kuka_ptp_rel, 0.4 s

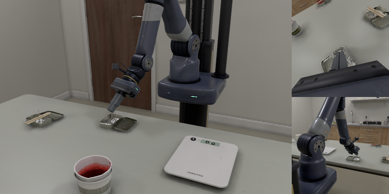R joints 17 41 120 4 -29 -2, 502 -141 63, 70 -25 -67, -33 -94 0, 1. Torso joints 430. Camera 1274 380 453, -84 -41 -35, -43 90 -1

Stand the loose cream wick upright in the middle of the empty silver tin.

PTP_REL {A1 0.20, A2 3.46, A3 -0.65, A4 -0.64, A5 -2.75, A6 0.48}
GRIP(10.9)
